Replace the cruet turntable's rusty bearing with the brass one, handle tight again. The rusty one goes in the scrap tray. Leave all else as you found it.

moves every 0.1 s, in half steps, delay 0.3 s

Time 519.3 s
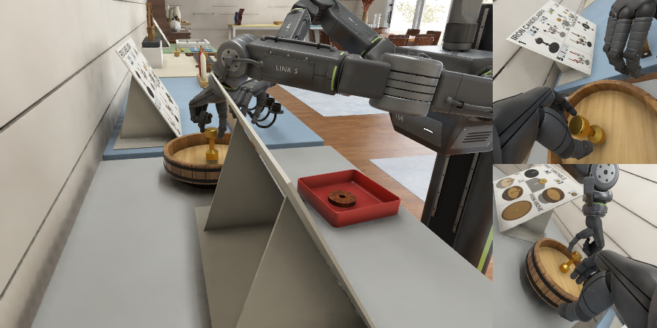C524 R500564468479594473442466426040t513513605i518565605m504565605r490565602l477568592e554497556 L480564441500600501579501439029t513489604i512432605m505463562r492466555l482467550e565527395

L502498500500418500500
L504500500500412502500e502450538
L504498500500410502500
L502498500500412502500
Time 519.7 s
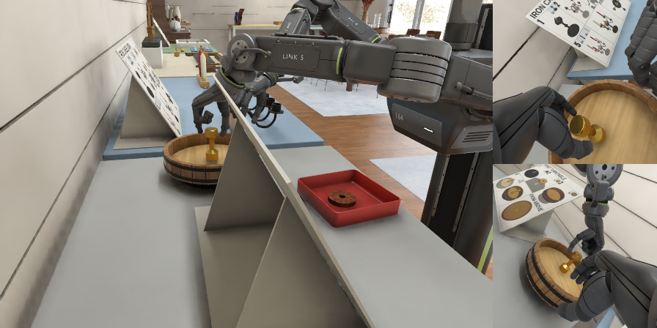C524 R500564468479594473442466426040t513513605i518565605m504565605r490565602l477568592e554497556 L480564441500600500596500473029t513489604i512432605m505463562r492466555l482467550e567520395

L502496500500418502500
L502498500500430500500
L502498500500442500500
L502498500500462500500
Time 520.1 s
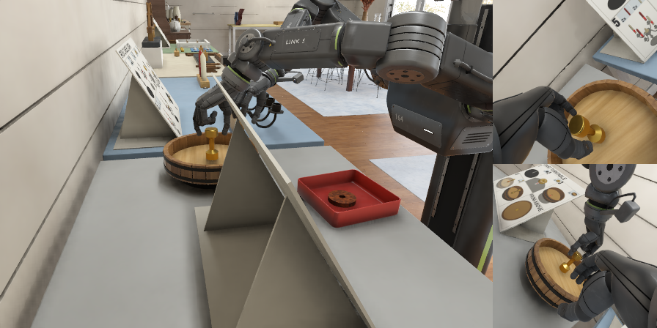C524 R500564468479594473442466426040t513513605i518565605m504565605r490565602l477568592e554497556 L480564441499600501598501522029t513489604i512432605m505463562r492466555l482467550e566514403

hold
hold
hold
hold
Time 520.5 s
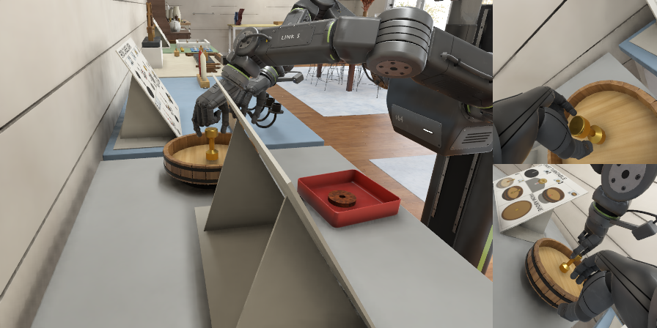C524 R500564468479594473442466426040t513513605i518565605m504565605r490565602l477568592e554497556 L480564441499600501589500546029t513489604i512432605m505463562r492466555l482467550e565513409

Lt500498500i500502500
Lt500495500i500505500
Li500505500
Lt500495500i500506500
Lt500496500i500506500
Lt500496500i500506500
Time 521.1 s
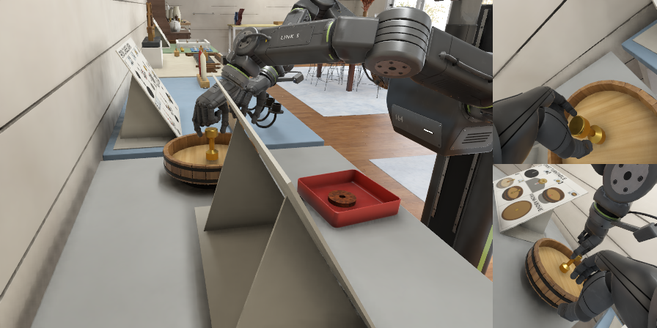C524 R500564468479594473442466426040t513513605i518565605m504565605r490565602l477568592e554497556 L480564441499600500588501547024t513486604i512435606m505463562r492466555l482467550e565513410

Lt499496500i500506500
Lt499496500i500501500
Lt500499500i501503499
L504498500500512500500t501494499i502510498r500500499e502496494
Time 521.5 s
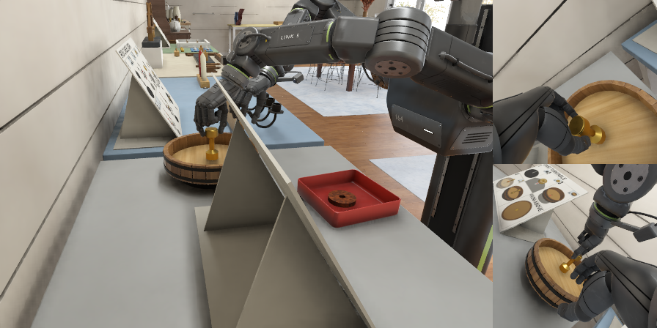C524 R500564468479594473442466426040t513513605i518565605m504565605r490565602l477568592e554497556 L480564441499600500588501547017t513482605i512441606m505463562r492466555l482467550e565513410

L502500498500528500500t501487497i502517496m500500497r500500497l500500498
L502500498500546500500t502482495i503521494
L504500498500562500500t501483495
L504500498500574500500t501482495m500500497r500500498l501500498
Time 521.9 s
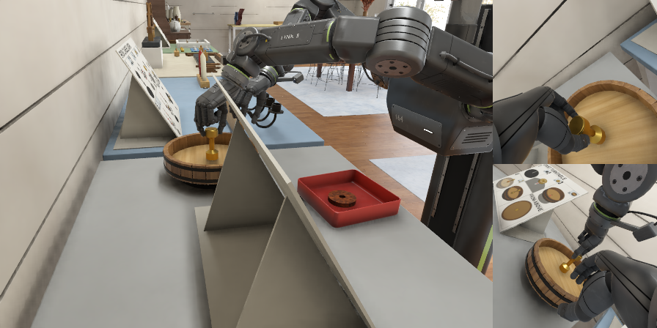C524 R500564468479594473442466426040t513513605i518565605m504565605r490565602l477568592e554497556 L479564441499600500591500542015t513480605i513442606m505463561r492466554l482467549e565513408

L504500498500584502500t500484495i502518494r500500498e508530444
L502498498500588502500t500482495i502520493m500500497r500500498l501500498
L504498498502590502500m500500497r500500498l500500498
L502500496502586500500r500500498
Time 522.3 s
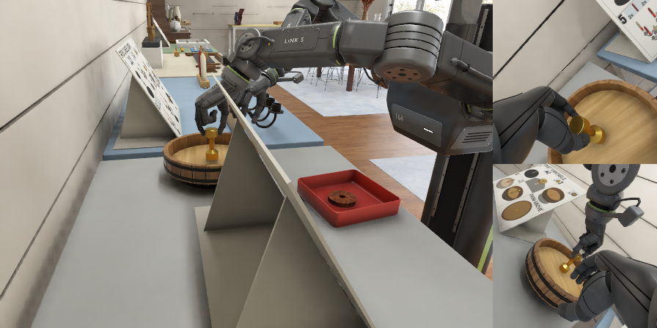C524 R500564468479594473442466426040t513513605i518565605m504565605r490565602l477568592e554497556 L480564441500600500600500504014t514479604i514443606m505463557r492466552l483467547e566515400

L502500496502582500500t501482495m500500498r500500498l500500498
L502500498500570500500
L502500498502558502500
L502500498502538502500m500499499r499499499l500499499
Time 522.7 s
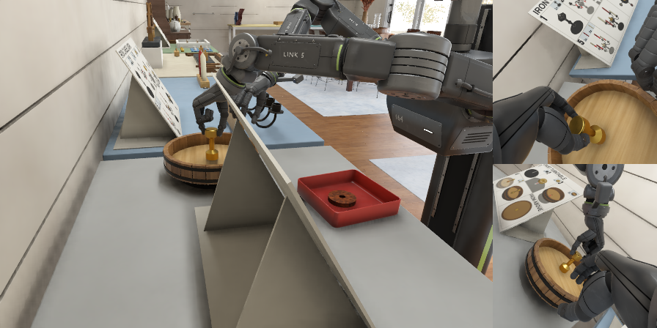C524 R500564468479594473442466426040t513513605i518565605m504565605r490565602l477568592e554497556 L480564441500600500588500452014t514480604i513443606m505463554r492466549l482467544e566523395

hold
L504500498500508500500
hold
Lt498482495r500499499l500499500
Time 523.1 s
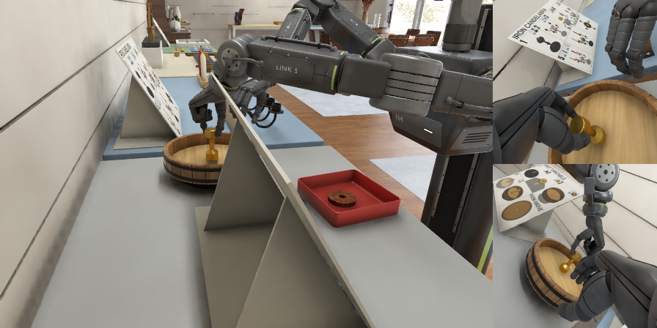C524 R500564468479594473442466426040t513513605i518565605m504565605r490565602l477568592e554497556 L480564441499600501576501435014t515480604i513443605m505462553r491466548l482466543e564528396

hold
Lt499490497i502511497
Lt500499500i500501500r500501501l500501500
Lt501501500i500499500
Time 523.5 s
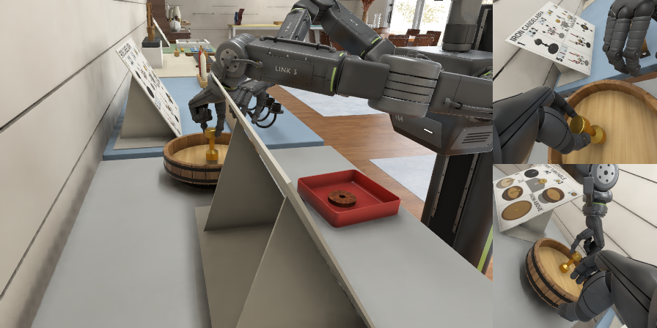C524 R500564468479594473442466426040t513513605i518565605m504565605r490565602l477568592e554497556 L480564441499600501575501434014t514479604i513443606m505462553r491465547l482465543e564528396

Lt501502500i500499500
Lt500502500i500499500
Lt500503500i500498500
Lt499507500i500492499m500501503r500500502l501500501
Li500492499m500501506r500500503l501501504
Lt498505500i500495500m500501506r500501503
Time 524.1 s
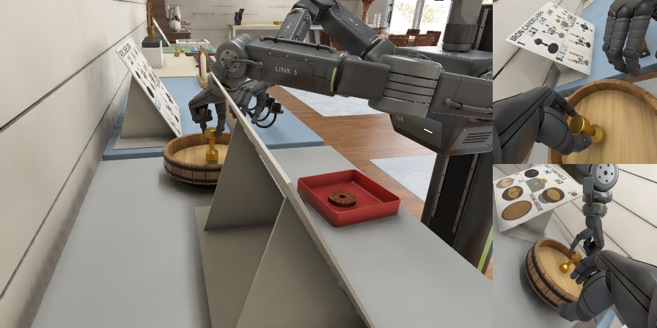C524 R500565468479594473442466426040t513513605i518565605m504565605r490565602l477568592e554497556 L480565440499600501575501434019t515482604i513439606m505462553r492466548l482466543e564528396

Lm500500505r500500504
Lm500500504
L502500500r500499503l500500501
L502500500500494500500r500500502l500500501
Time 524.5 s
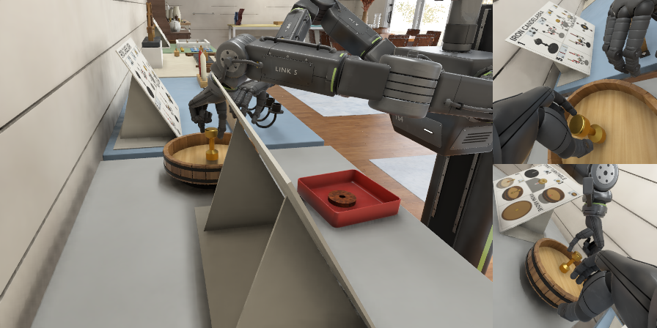C524 R500564468479594473442466426040t513513605i518565605m504565605r490565602l477568592e554497556 L480565440499600501575501434028t513489605i513432606m505463560r492467553l482467547e564528396

L502500500500480500500l500500501e504484498
L502498500500462500500l500500502
L504498498500446500500
L504498498500432500500
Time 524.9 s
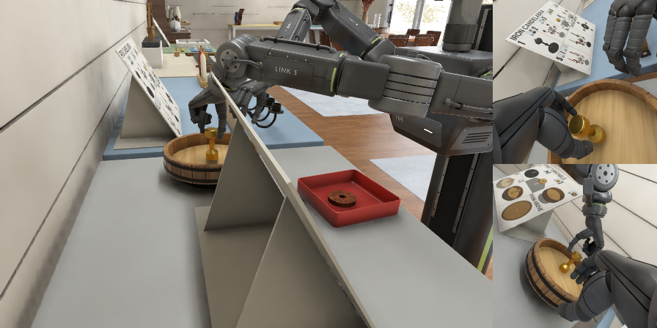C524 R500564468479594473442466426040t513513605i518565605m504565605r490565602l477568592e554497556 L479565441500600501579501439029t513489605i513432606m505463562r492466555l482467548e565528396

L504500498500420500500
L502500500500414500500
L502498500500410502500e498452544
L502498500500412502500
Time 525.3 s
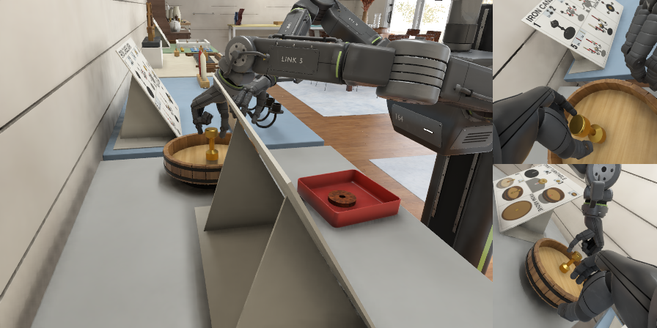C524 R500564467479594473442466426040t513513605i518565605m504565605r490565602l477568592e554497556 L480565440500600500595500467029t513489605i513432606m505463562r492466555l482467550e567521395

L502496500500416502500
L504496500500424500500
L502496500500434500500
L502496502500452500500e490494550
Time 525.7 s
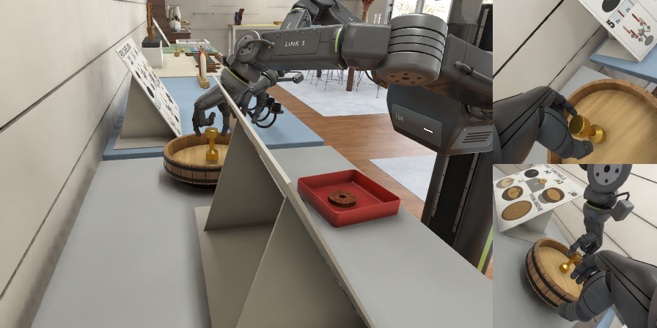C524 R500564468479594473442466426040t513513605i518565605m504565605r490565602l477568592e554497556 L479565441499600501599500516029t513489605i513432606m505463562r492466555l482467550e566514402

L504498502500470500500
hold
hold
hold
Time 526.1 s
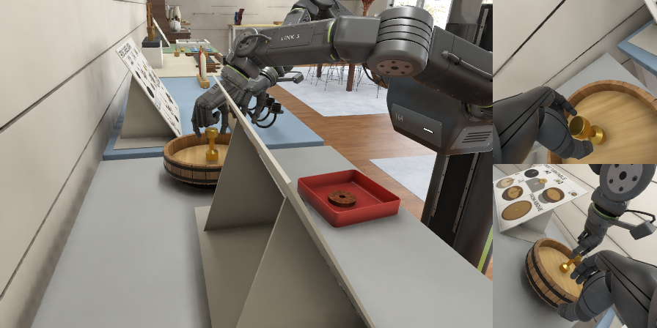C524 R500564468479594473442466426040t513513605i518565605m504565605r490565602l477568592e554497556 L479565441499600501589500545029t513489605i513432606m505463562r492466555l482467550e565512410

hold
hold
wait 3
L502498500
hold
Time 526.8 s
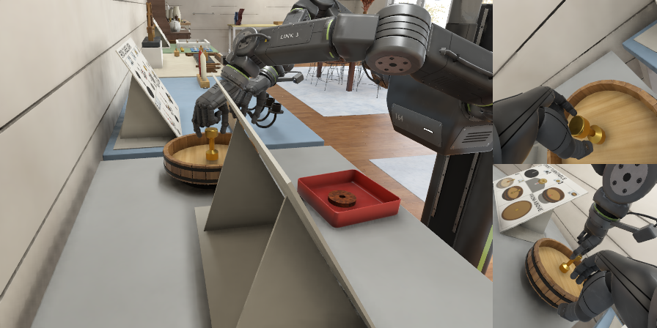C524 R500564468479594473442466426040t513513605i518565605m504565605r490565602l477568592e554497556 L479565441499600501588500547029t513489605i513432606m505463562r492466555l482467550e565512410

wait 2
Lt500495500i500505500
hold
Lt500495500i500505500
Lt500496500i500506500
Lt500496500i500506500
Lt500496500i500506500
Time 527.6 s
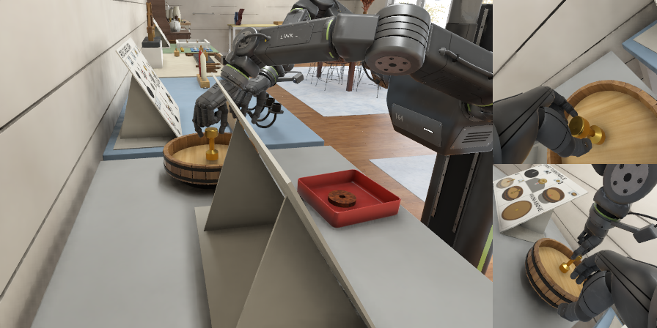C524 R500564468479594473442466426040t513513605i518565605m504565605r490565602l477568592e554497556 L479565441499600501588500547022t513485605i513437606m505463562r492466555l482467550e565512411

Lt499496500i500506500
Lt499500500i500503500
Lt500494499i501509498
Lt501487496i502515495m500500497r500500498l500500498
Lt502481495i503520493l501500498
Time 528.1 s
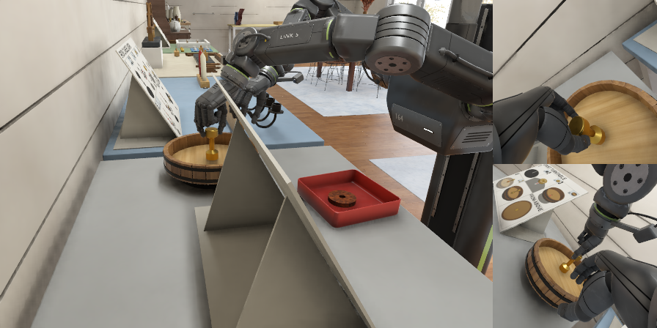C524 R500565468479594473442466426040t513513605i518565605m504565605r490565602l477568592e554497556 L479565441499600501588500547015t513481604i512443606m506463561r492466555l482467549e565512411

Lr500500497
L504498500500508500500m500500497l501500498
L504498500500520502500t501482495r500500498
L504500500500538502500m500500497r500500498l500500498
L504498498500554500500
L504498498500568500500m500500497r500500498l500500498
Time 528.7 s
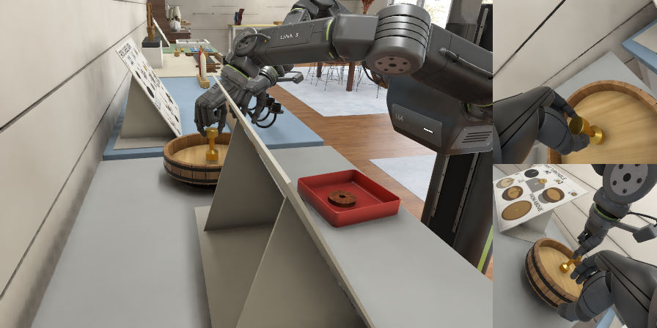C524 R500565468479594473442466426040t513513605i518565605m504565605r490565602l477568592e554497556 L479565441499600500590500544014t513480604i512443605m506463558r492466552l483467547e565512410

L504498498500580500500
L504498498500586502500e506534446
L504498498500590502500i503520493m500499498r500499498l500499499
L502498498500588502500
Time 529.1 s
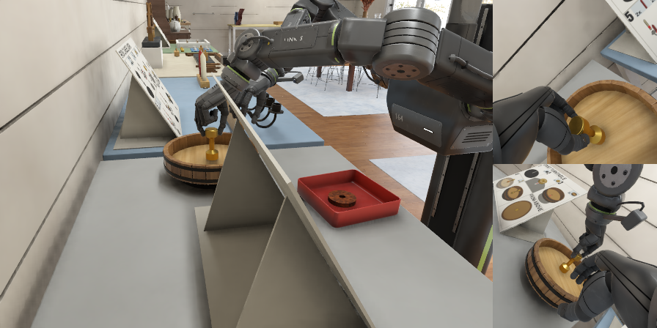C524 R500564468479594473442466426040t513513605i518565605m504565605r490565602l477568592e554497556 L479565441500600500599500511014t513480604i512443605m506463554r492467550l483467545e566514401

L502498498502584502500
L502498498502576500500
L504498498502564500500
L504498498502548502500
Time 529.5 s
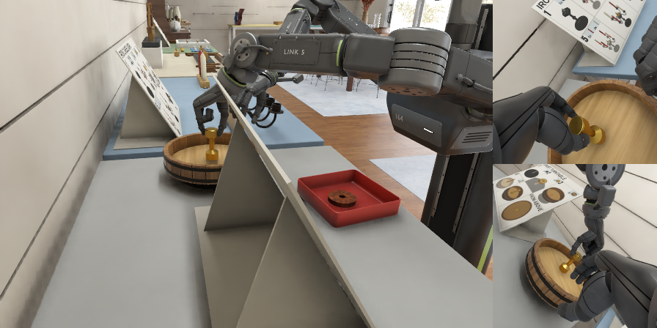C524 R500564468479594473442466426040t513513605i518565605m504565605r490565602l477568592e554497556 L480565441500600500593500462014t513480604i512443605m506462553r492466548l482466544e566521395

L504498498500530502500
hold
hold
hold
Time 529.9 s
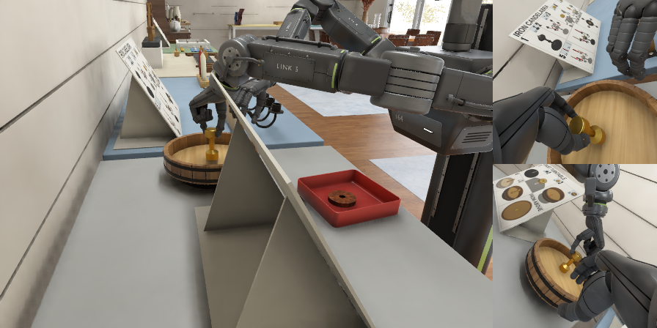C524 R500565468479594473442466426040t513513605i518565605m504565605r490565602l477568592e554497556 L480565441499600501577501436014t514480604i512443605m506462552r492466548l482466544e565527395

hold
Lt500486496i503516495r500499499l500499500
Lt500494499i501506499
Lt500501500i500499500r500501500l500501500
Lt500501500i500499500r500501501l500501500
Lt500502500i500499500
Lt500502500i500499500
Lt500505500i500495500m500500501l500500501
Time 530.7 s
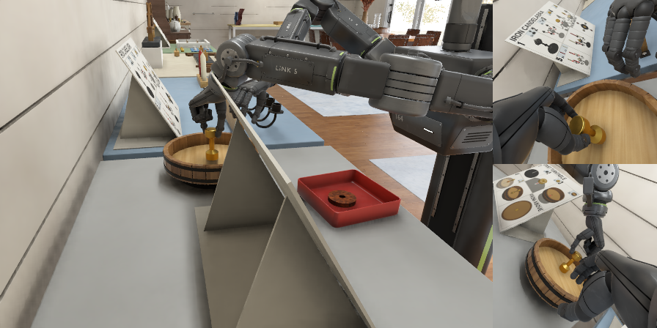C524 R500564468479594473442466426040t513513605i518565605m504565605r490565602l477568592e554497556 L480565441499600500576501434018t514482604i512440606m506462552r492466548l482467543e564528396

Lt499508500i500491499m500501505r500500502l500500503
Lt499506500i500493499r500499504
Lm500500505r500500504l501501504
Lm500500505r500500502
Lr500500502l500500503
Lm499500503l500500501
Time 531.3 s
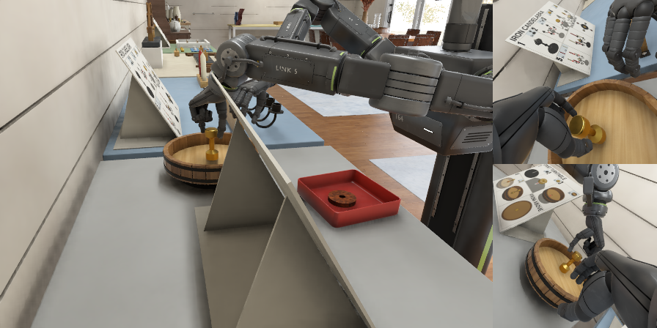C524 R500564468479594473442466426040t513513605i518565605m504565605r490565602l477568592e554497556 L480565441499600500576501434028t513489604i512433605m506463557r492466551l482467546e565528396

Lr500500502l500500501
L502500500500498500500m500500501l500500501
L502500500500486500500
L502498500500472500500r500500501e506480496
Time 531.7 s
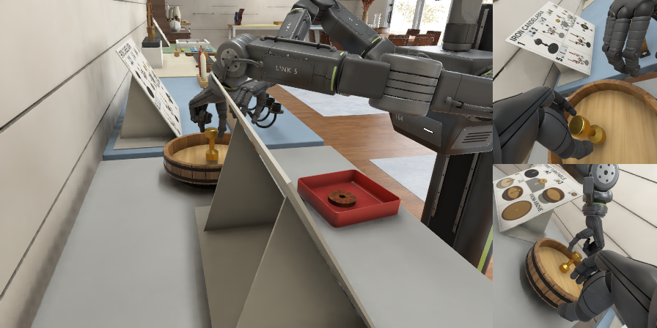C524 R500564468479594473442466426040t513513605i518565605m504565605r490565602l477568592e554497556 L480565441499600500576501434029t513489604i512432605m505463562r492466554l482467549e564528396

L502498500500454500500
L502496500500438500500
L502498500500426500500
L504496502502418500500e506448524
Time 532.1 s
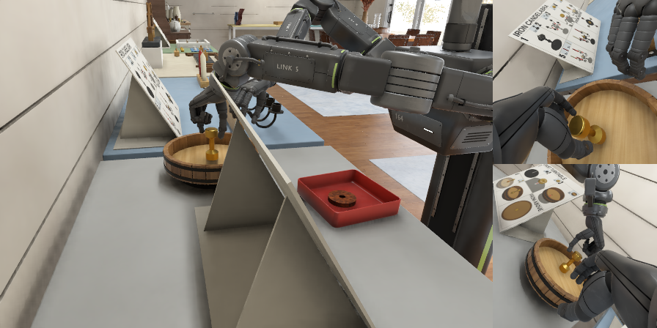C524 R500564468479594473442466426040t513513605i518565605m504565605r490565602l477568592e554497556 L480565441500600500586501448029t513489604i512432605m505463562r492466555l482467550e565525395

L504498502502412502500
L504498500500410502500
L502498498500412502500
L502498498500418500500
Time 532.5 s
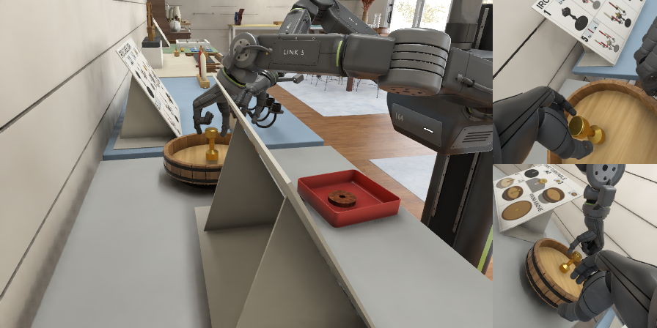C524 R500565468479594473442466426040t513513605i518565605m504565605r490565602l477568592e554497556 L480565441500600501599500486029t513489604i512432605m505463562r492466555l482467550e567517397

L502496498500430500500e488486562
L504496500500442500500
L504496500498462500500
hold
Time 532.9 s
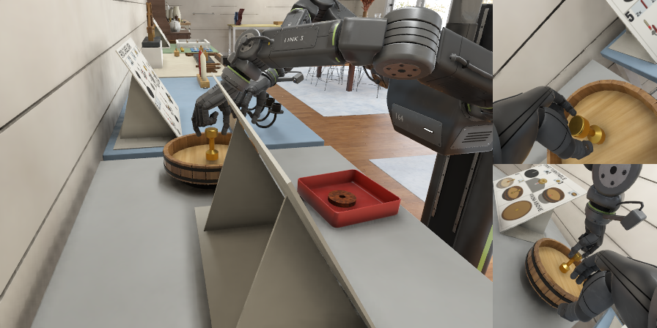C524 R500564468479594473442466426040t513513605i518565605m504565605r490565602l477568592e554497556 L479565441500600501595500532029t513489604i512432605m505463562r492466555l482467550e566513406

hold
L502500500500498502500
hold
hold
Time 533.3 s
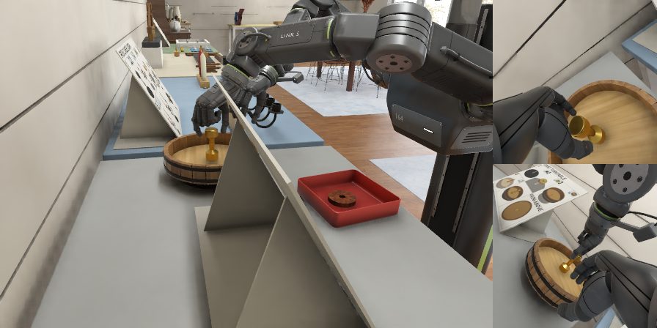C524 R500564468479594473442466426040t513513605i518565605m504565605r490565602l477568592e554497556 L480564441499600500588500547029t513489604i512432605m505463562r492466555l482467550e565512411

L504498500500500500500
Lt500495500i501505500
hold
Li500505500
Lt500496500i500504500
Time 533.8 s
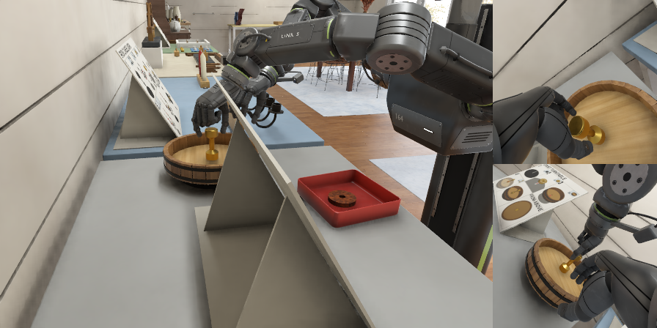C524 R500564468479594473442466426040t513513605i518565605m504565605r490565602l477568592e554497556 L480564441499600500588501547029t513489604i512432605m505463562r492466555l482467550e565512411

Lt500496500i500504500
Lt500496500
Lt500496500i500504500
Lt500496500i500499500
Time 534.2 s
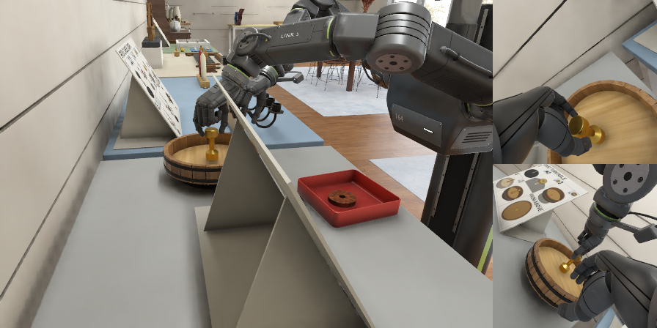C524 R500564468479594473442466426040t513513605i518565605m504565605r490565602l477568592e554497556 L480564441499600500588501547020t513484605i513439605m505463562r492466555l482467550e565512411

Lt500496500
Li500503499
Lt500491497i501511498m500500498r500500498l500500498
Lt501484495i502517496m500500497l501500498
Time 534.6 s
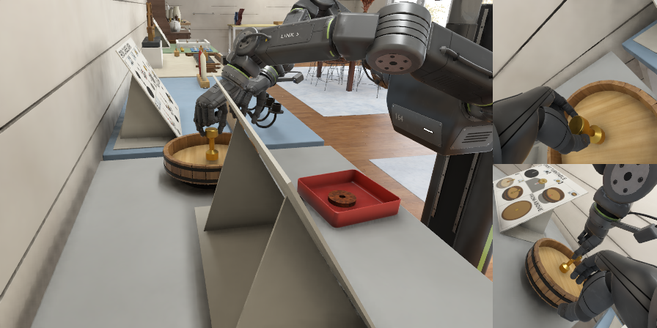C524 R500564468479594473442466426040t513513605i518565605m504565605r490565602l477568592e554497556 L480564441499600500588501547015t513479605i513439605m505463562r492466555l482467550e565512411

L502500498500506500500t501483495i502517496r500500497
L502498498500520500500t501483495m500500497l501500498
L502498498500538500500r500500498
L504498498500554500500t501485496i502513497m500500497r499500498l500500498
L504498498500568500500t500487496i502511497r499500498l500500498
L502498498502578500500t500485496i502513497m500500497r500500498e508524442
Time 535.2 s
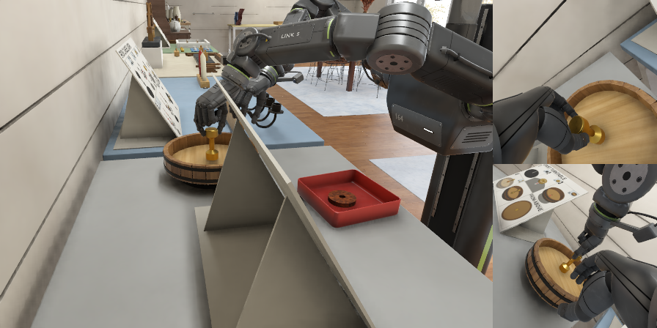C524 R500564468479594473442466426040t513513605i518565605m504565605r490565602l477568592e554497556 L480564441499600500591501542013t513478604i513442605m506463558r492466552l483467547e565512408

L502498498502586500500t500484495i502516496r500499498l500500498
L502498498502590502500t500483495m500500498r500499498
L500498496500590502500m500499498r500499498l500499499
L500498496500584502500i503516495l500499499
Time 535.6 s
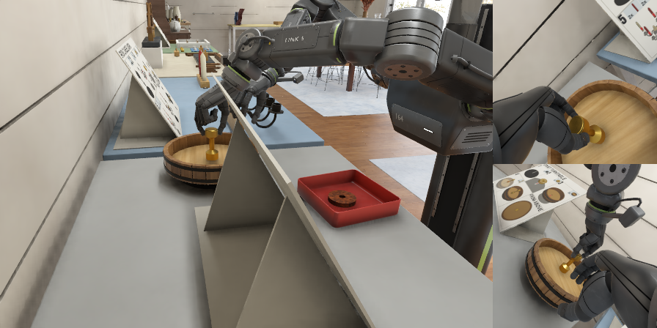C524 R500564468479594473442466426040t513513605i518565605m504565605r490565602l477568592e554497556 L480564441500600500600500505013t514478604i513441605m506463555r492466550l482467545e567515399

L500498498500576502500
L500498498502564500500
L500498498502548500500
L502498500502528500500i501515496r500499499l500499499
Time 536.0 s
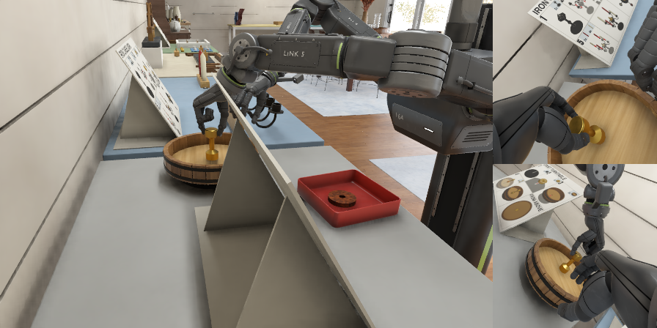C524 R500564468479594473442466426040t513513605i518565605m504565605r490565602l477568592e554497556 L480564441499600500588500452014t514479604i513442605m506462553r492465548l482466543e566523395

L502498500
hold
hold
hold
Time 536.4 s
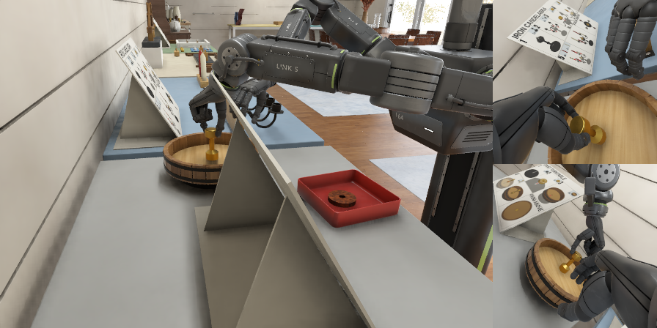C524 R500564468479594473442466426040t513513605i518565605m504565605r490565602l477568592e554497556 L480564441499600501576501435014t515479604i513443605m506462553r492464547l482466543e564527396

hold
Lt498483495
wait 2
Lt497484495i502514496
Lt498493499i501506499
Lt500501500i500499500
hold
Lt500501500i500498500
L504500500t500501500i500498500
Lt500503500i500496500
Lt498509499i500493500m500501504r500500503l501502502
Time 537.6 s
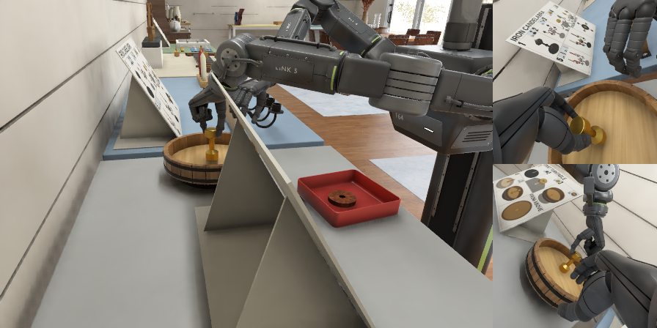C524 R500565468479594473442466426040t513513605i518565605m504565605r490565602l477568592e554497556 L479564441499600501576501435018t515482605i512441605m506462553r492464547l482465542e564527396

Lt498507500m500500505r500501503l500501504
Lt498504500i500496500m500500505r500502506l500501503
Lm500500505r500501503l500500505
Lm500501504r500500503
Lm500501503r500500502
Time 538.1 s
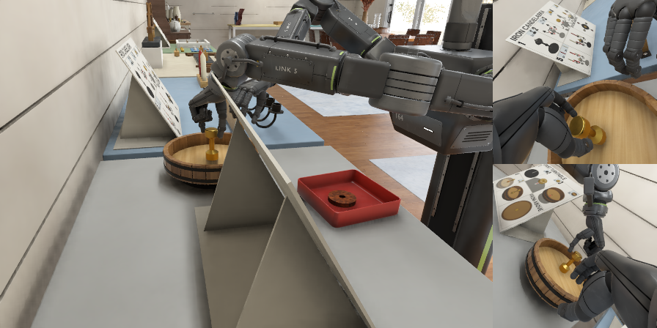C524 R500564468479594473442466426040t513513605i518565605m504565605r490565602l477568592e554497556 L480565441499600501576501435028t514489604i512434605m506463557r492465550l482467545e564527396

hold
Lr500500502l500500501
L504500498500490500500r500500502
L502500498500476500500
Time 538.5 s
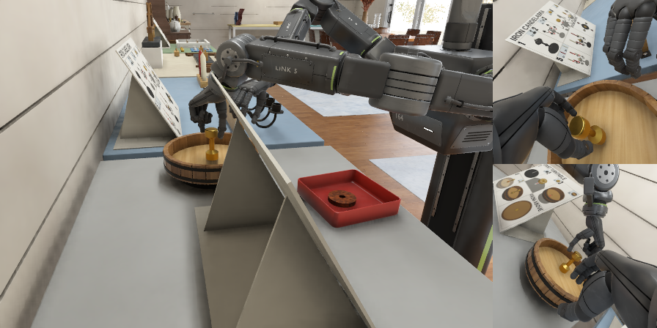C524 R500564468479594473442466426040t513513605i518565605m504565605r490565602l477568592e554497556 L480565441499600501576501435028t513489605i512433605m506464562r492466554l482467549e564527396

L502498498500458500500
L502498500500442500500
L504498500500428500500
L504498502500418500500e506448518
L504496500500414502500
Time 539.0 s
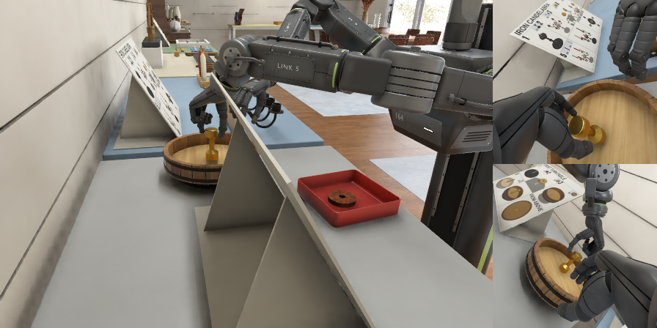C524 R500564468479594473442466426040t513513605i518565605m504565605r490565602l477568592e554497556 L480565441500600501585500447028t513489605i512433605m506464562r492466556l482467550e566525394

L502496500500410502500
L502498500500412502500
L502498500500416502500e490476564
L502498500500428502500
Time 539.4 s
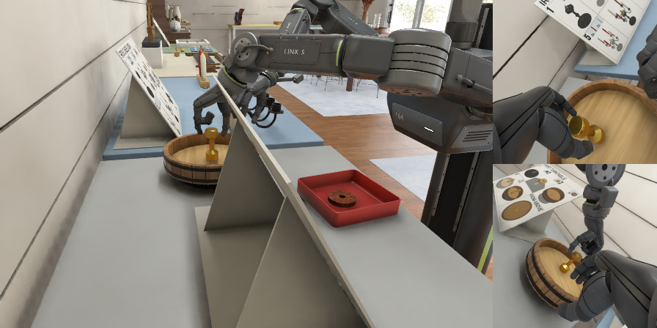C524 R500564468479594473442466426040t513513605i518565605m504565605r490565602l477568592e553497556 L480565441500600500599500490028t513489605i512433605m506464562r492466556l482467550e566516398

L502498500500440500500
L502496500500458500500
hold
hold
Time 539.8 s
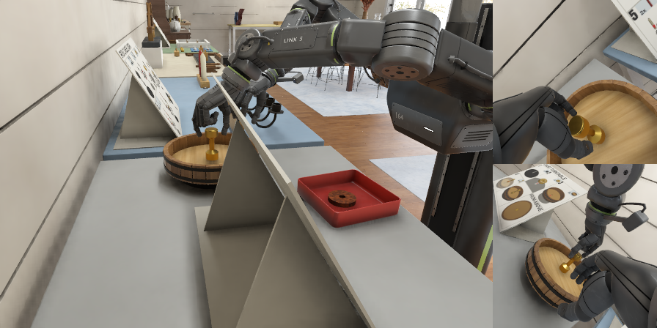C524 R500564468479594473442466426040t513513605i518565605m504565605r490565602l477568592e554497556 L480565441499600501593501538028t513489605i512433605m506464562r492466556l482467550e565513407

hold
hold
Lt500499500i501501500
Lt500495500i501505500
